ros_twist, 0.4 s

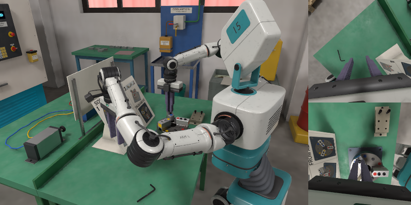R 447 18 138, 0 0 -100, -98 -19 0, 11. L 380 441 198, 0 0 -100, 99 -16 0, 50. Base. Camera -234 885 697, 61 -67 -42, -74 -67 -2

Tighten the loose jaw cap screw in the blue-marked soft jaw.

right_twist: {linear: {x: -0.001, y: 0.001, z: 0.000}, angular: {x: 0.00, y: 0.00, z: 0.03}}
right_gripper: {position: 0.022}
left_twist: {linear: {x: 0.000, y: 0.000, z: 0.000}, angular: {x: 0.00, y: 0.00, z: 0.00}}
left_gripper: {position: 0.050}
cmd_vel: {linear: {x: 0.000, y: 0.000}, angular: {z: 0.000}}
